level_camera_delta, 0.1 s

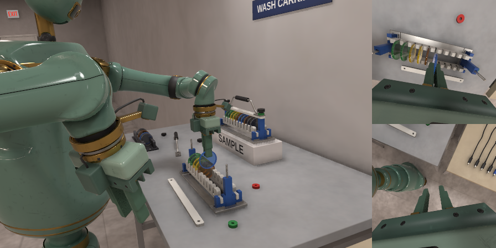R -101 231 399, 17 95 25, 83 0 -56, 26. L 44 307 841, 1 100 0, 34 0 -94, 4. Base. Camera 434, -2 24 97, 100 8 0

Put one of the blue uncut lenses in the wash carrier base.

R500500500 L500503499500500500496
